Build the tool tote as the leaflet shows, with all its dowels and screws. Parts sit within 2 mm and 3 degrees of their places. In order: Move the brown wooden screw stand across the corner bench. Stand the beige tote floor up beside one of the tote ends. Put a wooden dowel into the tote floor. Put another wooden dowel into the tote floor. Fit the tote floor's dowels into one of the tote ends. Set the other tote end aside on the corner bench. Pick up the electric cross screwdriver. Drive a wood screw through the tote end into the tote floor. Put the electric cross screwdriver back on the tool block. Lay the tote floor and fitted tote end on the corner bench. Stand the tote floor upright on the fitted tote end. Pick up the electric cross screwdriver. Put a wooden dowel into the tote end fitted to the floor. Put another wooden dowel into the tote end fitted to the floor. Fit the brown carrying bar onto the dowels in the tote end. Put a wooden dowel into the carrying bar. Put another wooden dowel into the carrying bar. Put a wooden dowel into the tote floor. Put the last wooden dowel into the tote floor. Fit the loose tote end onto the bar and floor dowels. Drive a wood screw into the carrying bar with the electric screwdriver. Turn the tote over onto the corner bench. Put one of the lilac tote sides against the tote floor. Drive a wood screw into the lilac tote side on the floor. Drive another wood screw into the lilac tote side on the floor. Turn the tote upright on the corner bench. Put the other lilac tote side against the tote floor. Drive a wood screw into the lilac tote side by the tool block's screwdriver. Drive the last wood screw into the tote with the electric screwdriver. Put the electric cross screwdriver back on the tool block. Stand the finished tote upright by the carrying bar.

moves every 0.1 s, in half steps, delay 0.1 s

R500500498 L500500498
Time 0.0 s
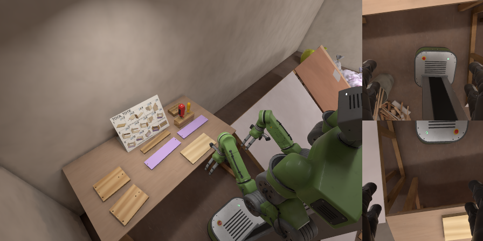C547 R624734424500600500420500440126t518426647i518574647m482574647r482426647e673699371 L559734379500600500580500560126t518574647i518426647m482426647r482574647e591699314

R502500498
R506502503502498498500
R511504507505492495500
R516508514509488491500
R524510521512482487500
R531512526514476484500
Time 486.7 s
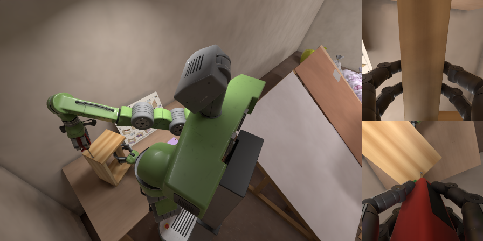C547 R383672369496600497538499408020t521483645i518519646m482516645r482484645e457633381 L398746405408500539461500408048t519531646i518468646m482468646r482531646e481709317

hold
R504534500
hold
hold
hold
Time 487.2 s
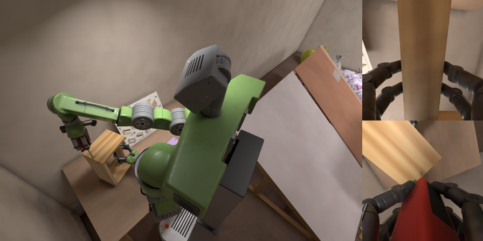C547 R383672369496600497538499408020t521483645i518519646m482516645r482484645e457633381 L398746405408500539461500408048t519531646i518468646m482468646r482531646e481709317

hold
R504534502
hold
R504536502 L498498498
hold
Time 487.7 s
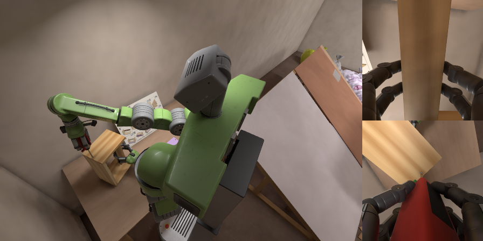C547 R383672369496600497539499408020t521483645i518519646m482516645r482484645e457633381 L398746405408500539461500408048t519531646i518468646m482468646r482531646e481709317

R504538502 L496498500
hold
R504538502
R504540502
L496498498
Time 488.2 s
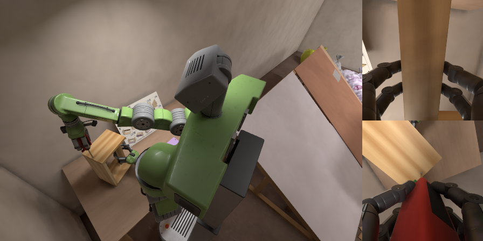C547 R383672369496600497539499408020t521483645i518519646m482516645r482484645e458634381 L398746405408500539461500408048t519531646i518468646m482468646r482531646e480709317

R502540502
R502542502
hold
R504544502 L494498497
hold
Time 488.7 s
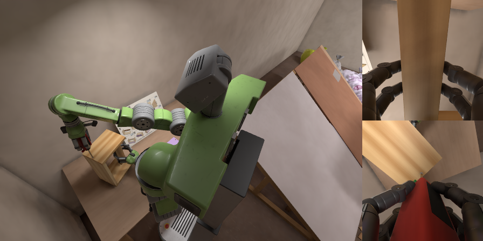C547 R383673369495600497539499408020t521483645i518519646m482516645r482484645e458634381 L398746405408500539461500408048t519531646i518468646m482468646r482531646e481709317

R502544502
R502546502
hold
hold
hold
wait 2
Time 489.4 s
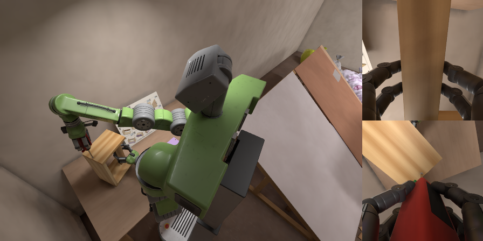C547 R383673369495600496539499408020t521483645i518519646m482516645r482484645e458635381 L398746405408500539461500408048t519531646i518467646m482468646r482531646e481709317

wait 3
R502540502
R500534502
R498520502
R498504502
R498480500e494482499 Lt500463483i501555469r501447470
R498454500e494466497
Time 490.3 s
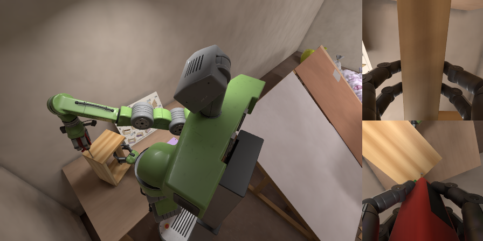C547 R382673369497600497538498408020t521483645i518519646m482515645r482484645e457633381 L398746405408500539461500408048t519531646i518467646m482467646r482531646e481709317

R502428502502502502500e498444500 Le498496504
R509420507504500504500
R515428526509496509500 L504494496500500498500
R516440548512490516500t497534480m500454466 L505490495497500494500
R522458573516486522500 L505484491494500485500
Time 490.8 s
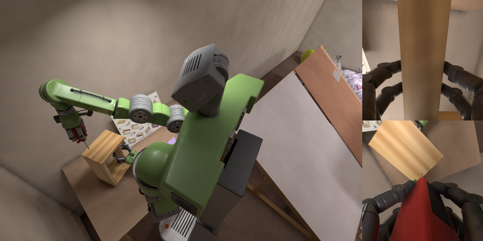C547 R382656373493600501539504408020t521483645i518519646m482515645r482484645e458622381 L397746404408502539461500408048t519531646i518468646m482468646r482531646e481709317

R532470590519486524500e547548532 L505476489490500479500e506496483
R543482600520486522500 L505474489489500475500
R550488603518486520500 L509474489487500472500
R560498604516486518500 L512478487485500470500
R569506601514488516500 L512480487483500470500
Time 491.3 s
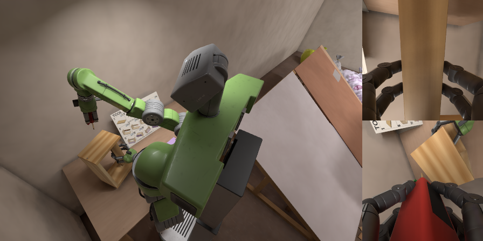C547 R389651394473596512547524415019t521483645i518519646m482515645r482484645e469635389 L398742401410521539461501408048t519531646i518468646m482468646r482532646e484706309

R578516592513490514500 L512486487483502470500
R583526578511490509500 L512490485483504472500
R587538563507492505500 L512494483483508474500
R591548551506494503500 L514496482483512474500
R595556535504496500500 L514500480483516476500
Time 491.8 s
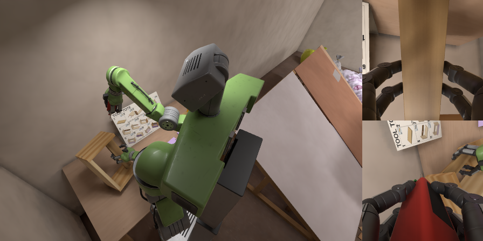C547 R410657418460590518551539423019t521484645i518519646m482515645r482484645e486654398 L400741398422549539455500411048t519531646i518468646m482468646r482532646e485701306

R598564524 L516502480484518478500
R597570513500498498500 L517504478484520480500
R596574503500498496500 L515502478484520480500
R595578497 L512502481484520480500
R594580491499500494500 L512508479482520482500
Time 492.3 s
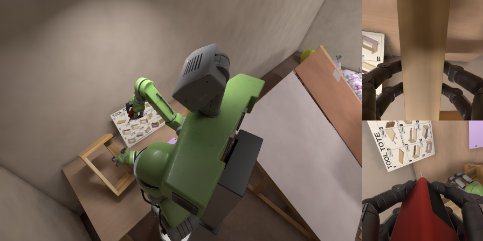C547 R434674422458589519552541425019t521484645i518519646m482515645r482484645e509672398 L404743393442568544439500420048t519531646i518468646m482468646r482532646e487696303

R591580482497500492500 L513510477482520484500
R590580474495500491500 L511508477484520484500
R586576472 L511510477482520486500
R576568471497500494500e587532476 L512512479482522486500
R555550476497500494500 L513514477481522488500i501554469m501554470r501445469
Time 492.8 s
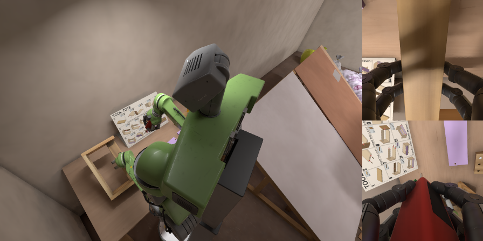C547 R456694418462591517554537424019t521484645i518519646m482515645r482484645e533687392 L408747388463583542425500434048t519532646i518468646m482469646r482532646e485693306

R536532484 L511512477481520488500
R519516492 L509516477479520489500
L509516479479520491500
L509516479479520491500i501554470m501553470r501445468
L509516479479520493500
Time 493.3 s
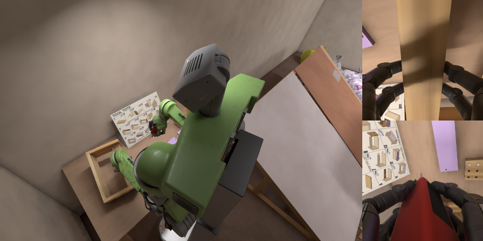C547 R462700415464592516555535424019t521484645i518519646m482515645r482484645e543691390 L411753383483593531413501450048t519532646i518468646m482469646r482533647e480692311

L509518479479522493500
L509520479478522495500
L509522479478522495500
L507522479478522497500
L507522477480524500500i501554470m501553469r501445467
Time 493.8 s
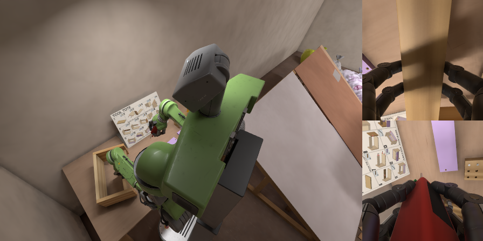C547 R462700415464592516555535424019t521484645i518519646m482515645r482484645e543690390 L413760377497599514405502468048t519532646i518468646m482469646r482533647e473691317

L507520475482524500500i501554470m501553469r501445467
L509514473486526502500i501554470m501553469r501445467
L509508471489528505500i501554470m501553469r501445467
L512504467494532503500i501554470m501553470r501445468
L510500465498534504500i501554470m501553470r501445468
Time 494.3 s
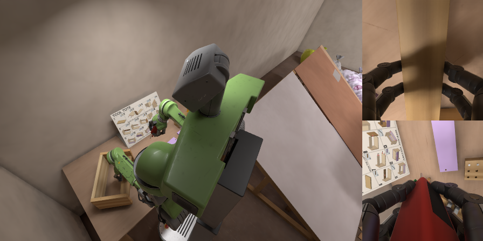C547 R462700415464592516555535424019t521484645i518519646m482515645r482484645e543690390 L415765370501600500401501490048t519532646i518468646m482469646r482533647e471691319

L508498465500534502500i501554470m501553470r501445468
L506498464500534502500i501554470m501553470r501445468
L504496466500534500500i501554470m501553470r501445468
L504496466498534500500i501554470m501553470r501445468
L504496466498534500500i501554470m501553470r501445468
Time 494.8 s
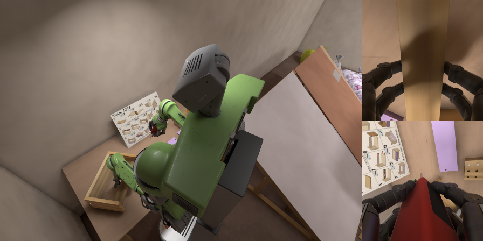C547 R462700415464592516555535424019t521484645i518519646m482515645r482484645e543690390 L416766361501600500402501518048t519532646i518468646m482469646r482533646e475693314

L504498466500534502500i502554470m502553470r501445468
L503502472500528500500i502554470m502553470r501445468
L502506480500522500500t499462484i502554470m502553470r502445468
L503508488i502554470m502553470r502445468
L505510493498508500500i502554470m502553470r502445469
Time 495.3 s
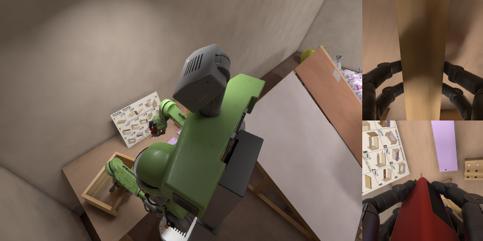C547 R462700415464592516555535424019t521484645i518519646m482515645r482484645e543690390 L416767355500600500408500540048t519531646i518468646m482469646r482533646e479694311

Li502554469m502553470r502446469
Li502554469m502553470r502446469
Li502554469m502553470r502446469
Li502554469m502553470r502446469
Li502554469m502553470r502446469
Li502554469m502553470r502446469
R500498496 Li502554469m502553470r502446469
R498498496 Li502554469m502553470r502446469
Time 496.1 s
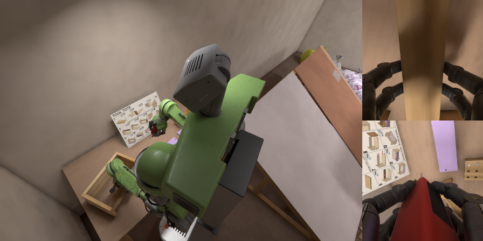C547 R462700415464592516555535424019t521484645i518519646m482515645r482484645e543691390 L416767354499600500409499541048t519531646i518468646m482469646r482532646e479694310

Li502554469m502553470r502446469
Li502554469m502553470r502446469
Li502554469m502553470r502446469
Li502554469m502553470r502446469
R503500494500498498500 L502508498500506498500t500478493i501534488m501533488r501466488
R508508487498494496500 Lt500498500i500504500m500504500r500496500
R515520474497486494500 Lt500501500i500500501m500499500r500501500
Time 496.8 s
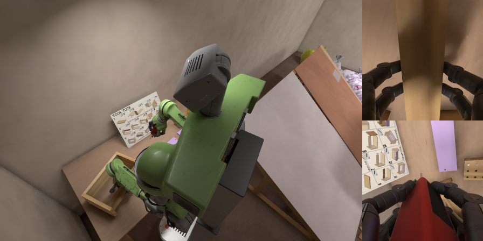C547 R462701414465592516556534424019t521484645i518519646m482515645r482484645e543690390 L416767354499600501409498541048t519531646i518467646m482468646r482533646e479694310

R523536458497476490500 Lt500502500i500499500m500499500r500501500
R533550443496468483500 Lt500502500i500499500m500499500r500501500
R538558432496462479500 L502502498t500502500i500499500m500498500r500501500
R543564425495460477500 L502490498t500508500i500493499m500492500r500507500
R546566421495458477500 L502476498t500513500i500486499m500486500r500514500
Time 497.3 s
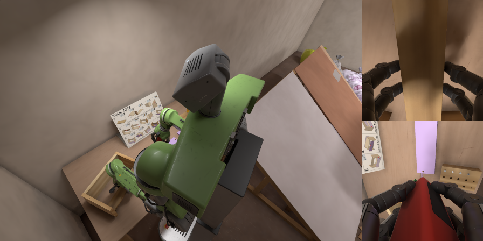C547 R469713401474597505577524440019t521484645i518519646m482515645r482484645e550691390 L416768354500600500410500543055t519535646i518464647m482466646r482536646e479695311

R546566421497458477500 L502462498t500514501i500485500m500485501r500516500
R544566421499458478500 L502450498i500490500r500510500
R541562424498460480500 L502450500m500495500r500504500
R538556430496464479500i501450463m501454465r501547465 L502462502
R531546443498470484500 L500478500
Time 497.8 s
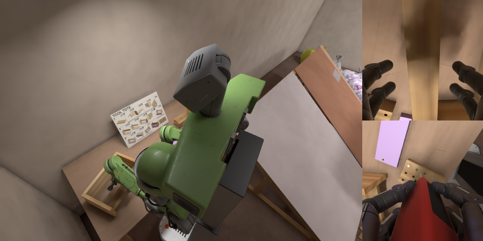C547 R481730381493600498596506472019t521484645i518519646m482515645r482484645e557692395 L416758354499600500410499543085t519550647i518449646m482450647r482551647e480692310

R523532462499478490500
R513518477499488494500
hold
hold
hold
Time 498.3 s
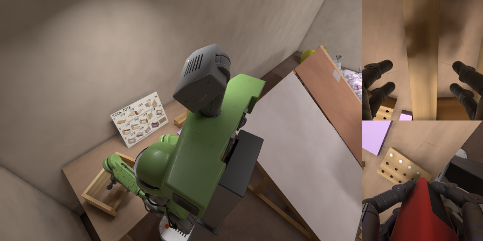C547 R485737374501600497599499485019t521484645i518519646m482515645r482484645e555693398 L416756354500600500410500543085t519550647i518449646m482450647r482551647e480691310

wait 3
L502500500
hold
hold
R502498498t496533480i501450463m501454465r501547465
Ri501450463m501454465r501547465
R500500500i501450463m501454465r501547465
R494502499i501450463m501454465r501547465
R490504499500498500500i501450463m501454465r501547465
R488506501i501450463m501454465r501547465
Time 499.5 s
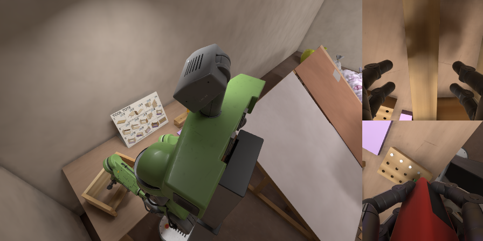C547 R484737374501600497599499485019t521484645i518519646m482515645r482484645e555693398 L416756354500600500410500543085t519550647i518449646m482450647r482551647e480691310

R490504501i501450463m501454465r501547465
Ri501450463m501454465r501547465
Ri501450464m501454465r501547465 L502498500
Ri501450464m501454465r501547465
Ri501450464m501454465r501547465
R502502498i501450463m501454465r501547465
R500506496i501450463m501454465r501547465
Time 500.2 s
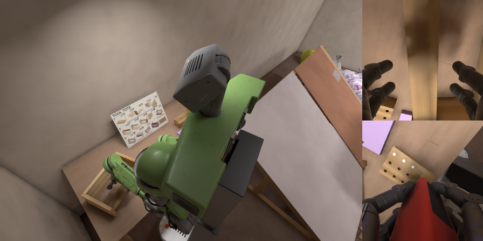C547 R482738374501600497599498486019t521484645i518519646m482515645r482484645e553694397 L416756355500600500410500543085t519550647i518449646m482450647r482551647e480691310

R500510496i501450464m501454465r501547465
R500510498i501450464m501454465r501547465
R502506500i501450464m501454465r501547465
Ri501450464m501454465r501547465
R502506500i501450464m501454465r501547465
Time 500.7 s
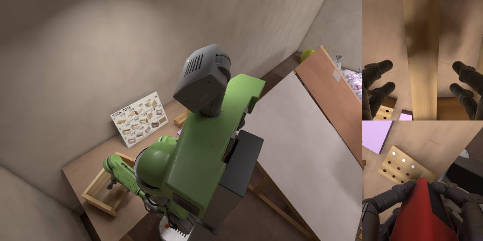C547 R482740373501600497599499486019t521484645i518519646m482515645r482484645e553695397 L416756355500600500410500543085t519550647i518449646m482450647r482551647e480691310

Ri501450464m501454465r501547465
Ri501450464m501454465r501547465
Ri501450464m501454465r501547465
R502492500i501450464m501454465r501547465
R502480500i501450464m501454465r501547465
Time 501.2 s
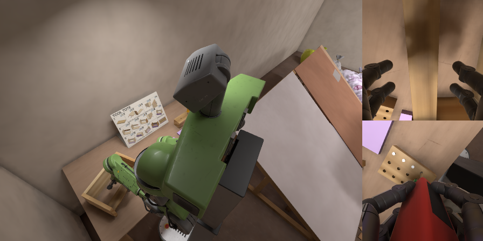C547 R482740373501600497599498486019t521484645i518519646m482515645r482484645e553695397 L416756355500600500410500543085t519550647i518449646m482450647r482551647e480691310

R500466500i501450464m501454465r501547465
R500458500i501450464m501454465r501547465
R502454498i501450464m501454465r501547465
R502452498i501450464m501454465r501547465
R500454498i501450464m501454465r501547465
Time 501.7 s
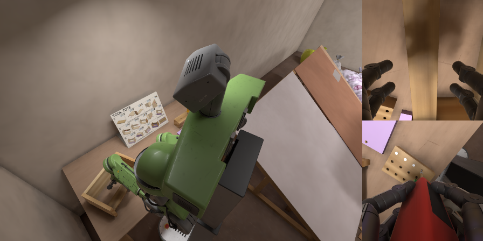C547 R482733374501600497599499486019t521484645i518519646m482515645r482484645e552691397 L416756355500600500410500543085t519550647i518449646m482450647r482551647e480691310

R500458500i501450464m501454465r501547465
R500474500i501450464m501454465r501547465
Ri501450464m501454465r501547465
R502498500i501450464m501454465r501547465
Ri501450464m501454465r501547465
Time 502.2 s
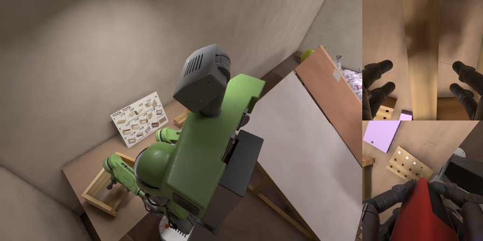C547 R482725374501600497599498486019t521484645i518519646m482515645r482484645e551686397 L416756355500600500410500543085t519550647i518449646m482450647r482551647e480691310

R502496500i501450464m501454465r501547465 Lt499502500i500499500m500498500r500501500
R497490510502504502500i501450464m501454465r501547465 Lt499508500i500493500m500492500r500507500
R489482525501508506500i501450464m501454465r501547465 Lt500509500i500491500m500491500r500508500
R478470550503512510500i501450464m501454465r501547465e501506488 Lr500507500
R470462571504516515500i501450464m501454465r501547465 L500496500
R463452588506520519500i501450464m501454465r501547465 L501486506502500500500i500499500
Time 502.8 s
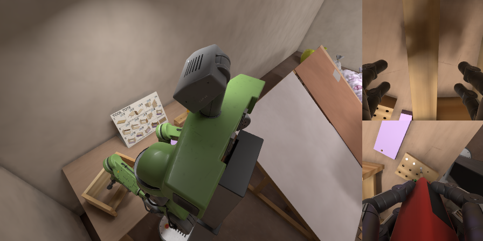C547 R480722379497600498598502481019t521484645i518519646m482515645r482484645e552687395 L416756355500600500410500543101t519559647i518442647m482442647r482558647e480691310

R460444598508524521500i501450464m501454465r501547465 L502472518504500500500
R460442602510524521500i501450464m501454465r501547465 L504456539506500503500
R460442600510524521500i501450464m501454465r501547465 L505442557508500503500
R460442600508524521500i501450464m501454465r501547465e456498495 L507438575507500505500
R458440602507524523500i501450464m501454465r501547465e451494502 L512444588507500505500
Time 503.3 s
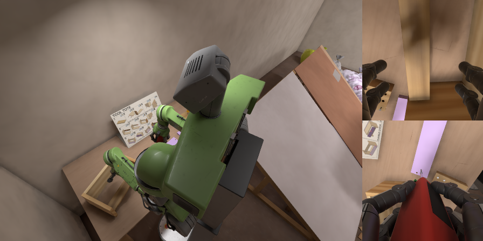C547 R468707406478597506589522461019t521484645i518519646m482516645r482484645e546688390 L417746364498600505410496543103t519559647i518441647m482441647r482559647e478689312

R456440602509524523500i501450464m501454465r501547465e452488511 L517456597508500503500
R456442600510524521500i501450464m501454465r501547465e446492518 L523466599508502503500
R456442598508524521500i501450464m501453465r501547465e440496527 L530474602506504503500
R456442600507524523500i501450464m501453465r501547465e439498535 L536482605504504500500
R456440600509526523500i501450464m501453465r501547465 L542494604500506498500
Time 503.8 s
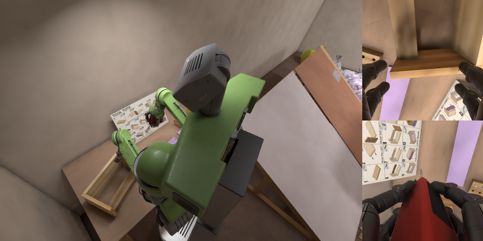C547 R455693433464592517574540445019t521484645i518519646m482516645r482484645e532686393 L422737390495599509411491544103t519559647i518441647m482441647r482559647e473684322

R458440600509526523500i501450464m501453465r501547465 L548504602496506498500
R458440598509524523500i501450464m501453465r501547465 L557518599494506497500
R459442596507524523500i501450464m501453465r501547465 L560532594494508497500
R459444590508522521500i502450464m501453465r501547465 L557554579495508495500
R462448580508520519500i502450464m501453465r502547465 L553572567495506495500
